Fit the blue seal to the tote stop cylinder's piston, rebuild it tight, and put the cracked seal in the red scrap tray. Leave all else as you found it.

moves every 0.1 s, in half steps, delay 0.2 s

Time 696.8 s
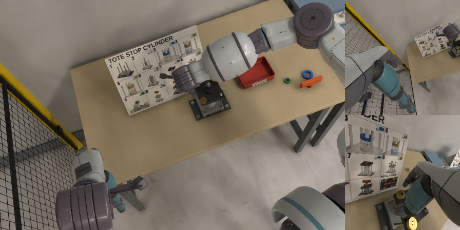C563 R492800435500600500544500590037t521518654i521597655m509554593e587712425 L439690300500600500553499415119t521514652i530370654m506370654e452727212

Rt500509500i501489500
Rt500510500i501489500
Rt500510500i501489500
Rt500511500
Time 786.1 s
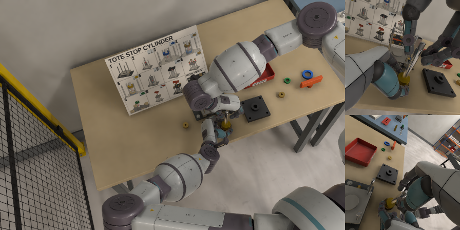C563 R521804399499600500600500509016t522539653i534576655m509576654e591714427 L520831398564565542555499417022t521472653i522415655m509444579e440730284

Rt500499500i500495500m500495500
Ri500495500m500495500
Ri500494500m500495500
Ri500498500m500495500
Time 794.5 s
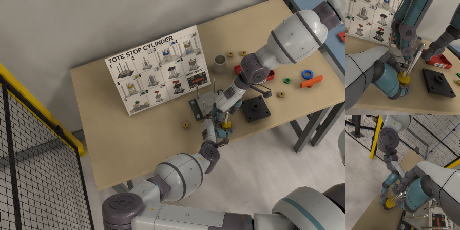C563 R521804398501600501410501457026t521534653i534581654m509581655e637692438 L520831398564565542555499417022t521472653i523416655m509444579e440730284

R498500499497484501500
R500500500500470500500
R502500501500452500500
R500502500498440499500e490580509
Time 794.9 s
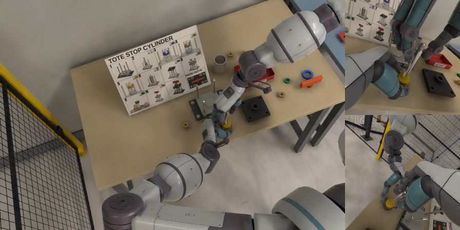C563 R521804399500600501420501439026t521534653i534581654m509581655e640702441 L520831398563565542556499417022t521472653i523415655m509444579e440730284

R499502502498428499500
R498500499500412500500e434558496
R496502498501400498500
R496500498501396498500e399526483
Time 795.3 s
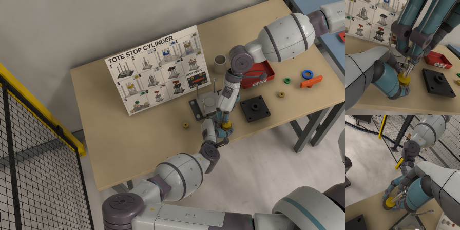C563 R521804399499600500458500409026t521534653i534581654m509581655e634718442 L520831398563565542556499417022t521472653i523416655m509444579e440730284

R496502498502396496500e390510477
R498500499502398496500e390498473
R498500499503398497500e396490469
R497500501503396497500e402470465
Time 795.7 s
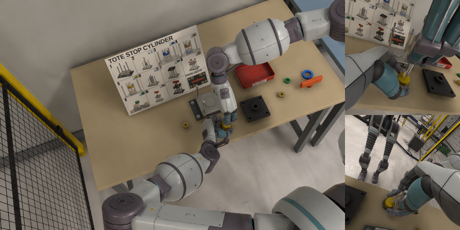C563 R521804399498600499542500409026t521534653i534581654m509581655e614723437 L520831398564565542555499417022t521472653i523416655m509444579e440730284

R498500499503396497500e409466463
R499500497505396498500
R498500499505396498500e443470471
R499500502505398498500
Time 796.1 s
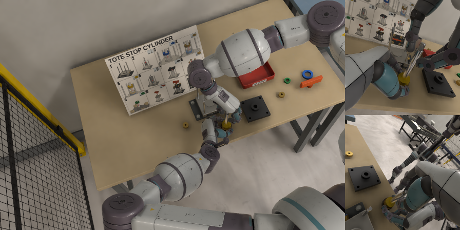C563 R521804398499600498590501455026t521534653i534581654m509581655e597718431 L520831398564565542555499417022t521472653i523416655m509444579e440730284

R499498502505420498500e468470482
R500500500504460500500
hold
hold
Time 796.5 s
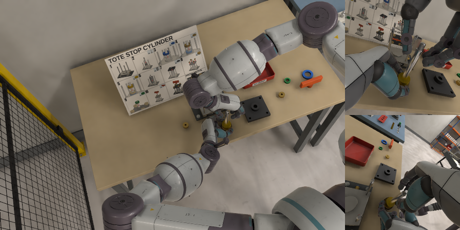C563 R521804398500600499600501510026t521534653i534581654m509581655e591713427 L520831398564565542555499417022t521472653i523415655m509444579e440730284

R499500502
hold
hold
R499500502
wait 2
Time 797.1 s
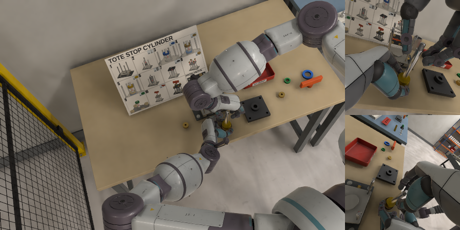C563 R521804399500600500600500509026t521534653i534581654m509581655e591713427 L520831398564565542555499417022t521472653i523416655m509444579e440730284

hold
Rt500503500i500497500m500496500
R500502500t500504500i500496500m500495500
Rt500504500i500496500m500495500
Rt500504500i500496500m500494500
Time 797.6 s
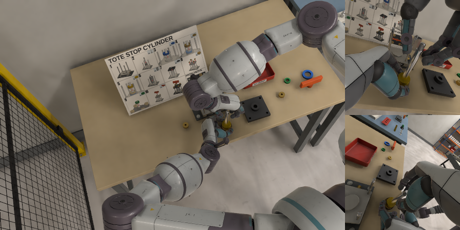C563 R521804399500600500600500509021t521537653i534579654m509578655e591713427 L520831398564565542555499417022t521472653i523416655m509444579e440730284

Rt500504500i500496500m500495500
Rt500504500i500496500m500494500
Rt500504500i500496500m500494500
Rt500504500i500495500m500499499
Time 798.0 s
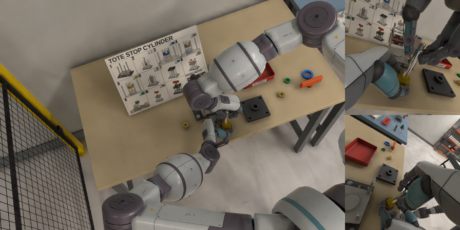C563 R521804399500600500600500509011t522541653i534574654m509572655e591713427 L520831398564565542555499417022t521472653i523416655m509444579e440730284

Rt500499500i500495500
Ri500495500
Rt500501500i500499500
Rt500510497i499497498m499495498
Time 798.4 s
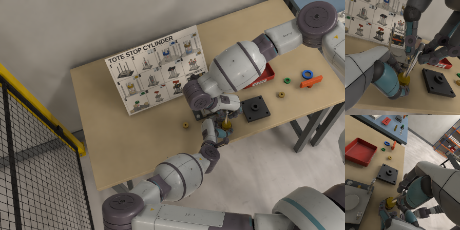C563 R521804399500600500600500509008t522541653i534569655m510572654e591713427 L520831398564565542555499417022t521472653i523416655m509444579e440730284

Rt501518495i498493497m499492497
R500500500500506500500t502520493i498491496m499490496
R500500500500542500500e508512506
R500500500500580500500t502519494m499490496
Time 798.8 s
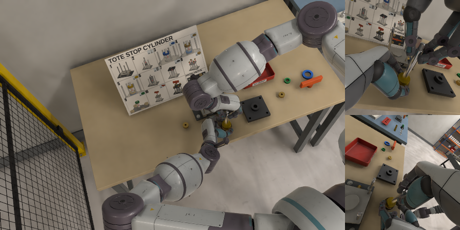C563 R521804399500600500600500508004t521545653i533568654m509571654e591713427 L520831398564565542555499417022t521472653i523416655m509444579e440730284

R500500500500600500500t503520493i498492497m499489495e537526520 L499502502
R502500501498604499500t505521493i498491497
R502500501497604501500e565518530
R500500500497604501500
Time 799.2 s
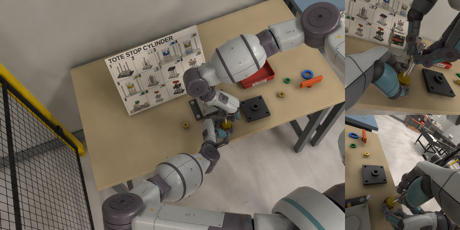C563 R521804399500600501578500437002t519546652i534566654m509571654e598718431 L520831398564565542555499417022t521473653i523416655m509444579e440730284

R499500502499606502500e591508532
R499500502499606502500e598500531
R500500500498604504500t507521493m499487494e606494528
R502500501497604503500e607488524
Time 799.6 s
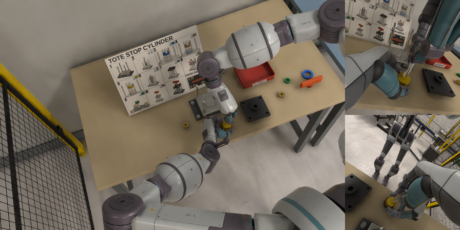C563 R521804399502600502512502401002t518546652i534566654m509571654e615719437 L520831398564565542555499417022t522473653i523416654m509444579e440730284

R499500502498604504500e603474518
R499500502498602504500e587456511
R498500499498588506500
R498500499498574506500t509520493e545430497
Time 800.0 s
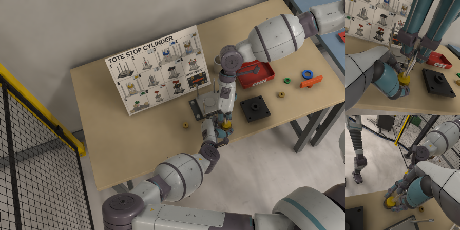C563 R521804399502600501441502419001t518546652i534566654m508571654e634713441 L520831398564565542555499417022t522473653i523416655m509444579e440730284

R498500499500566504500
R497500501501550503500 L501502503
R500500500499530502500
R500502500499518502500t509516495i498495498m500489495
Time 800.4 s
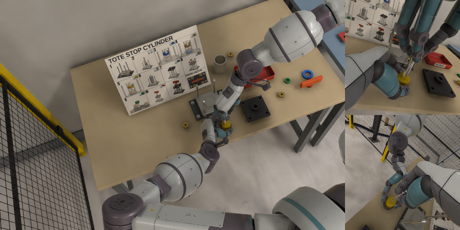C563 R521804399501600500415501448001t519546652i534566654m508571654e637696439 L520831398564565542555499417022t522473653i523416655m509444579e440729284

R499500502500516500500t509515495m500490495
R499500502500516500500t509517494i497494497m499489494
R497502501502516501500t508520493i497492497m499487494e466438477
R498502499502516501500t508521492i497491496e455424468
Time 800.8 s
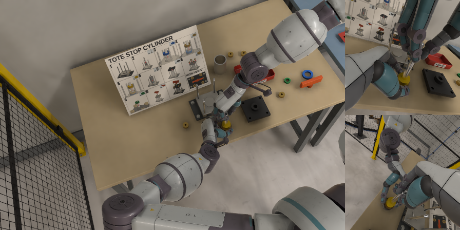C563 R521804399501600499409500460002t520546653i534567654m509571654e635687437 L520831398564565542555499417022t522473653i523416655m509444579e440729284

R498502499500516500500e440414457
R502502501500514500500m499488494e447428460
R503502499501514498500e486476487
R502502501501516498500e525528517
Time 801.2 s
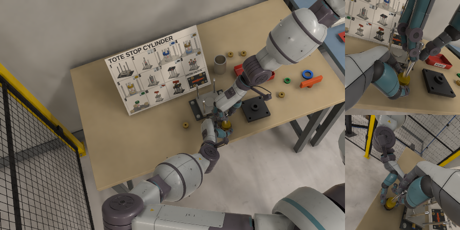C563 R521804398500600500405500470002t521546652i534568654m508570654e625672430 L520831398564565542555499417022t522473653i523416655m509444579e440729284

R500502504500518500500 L503502503500500500500
R498502506500520500500
R497502501500534500500
R497502501500552500500
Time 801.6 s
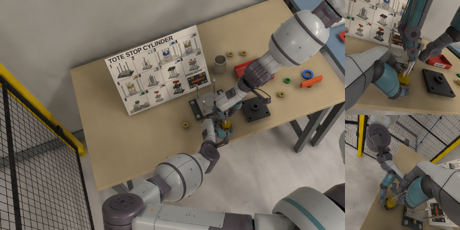C563 R521804398501600500402501482001t522546652i534568654m508569654e631680434 L520831398564565542555499417022t522473653i523416655m509444579e440730284

R500502504502562501500e538598527
R498502504502574501500
R497500501502588501500e475564509
R497500501502598501500
